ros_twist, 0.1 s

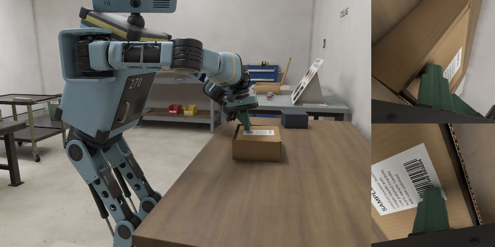R 546 31 86, 21 -2 -98, -97 8 -21, 0. L 538 105 85, 71 -47 -53, 44 -30 85, 0. Base. Camera 686 -1149 378, -31 92 -23, 95 32 -1

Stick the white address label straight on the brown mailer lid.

right_twist: {linear: {x: -0.051, y: 0.005, z: -0.002}, angular: {x: 0.00, y: 0.00, z: 0.00}}
right_gripper: {position: 0.004}
left_twist: {linear: {x: 0.000, y: 0.000, z: 0.000}, angular: {x: 0.00, y: 0.00, z: 0.00}}
left_gripper: {position: 0.000}
cmd_vel: {linear: {x: 0.000, y: 0.000}, angular: {z: 0.00}}
